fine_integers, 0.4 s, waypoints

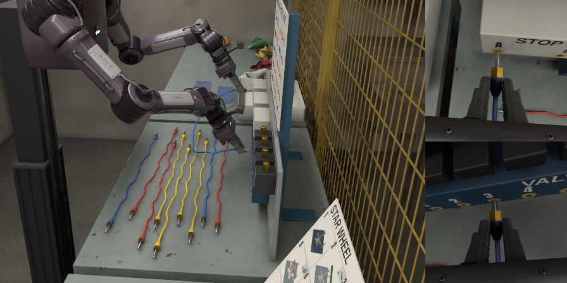R 570 90 68, 54 18 -82, -1 -98 -22, 14. L 564 356 198, 54 -2 -84, -3 -100 0, 14. Base. Camera 545 -1401 771, -4 91 -42, 100 6 2
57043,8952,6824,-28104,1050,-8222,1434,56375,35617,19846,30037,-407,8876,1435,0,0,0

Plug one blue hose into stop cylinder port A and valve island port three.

59936,8737,7220,-28055,1128,-8327,0,57913,35591,20126,30025,-404,8892,0,-37,-3,3
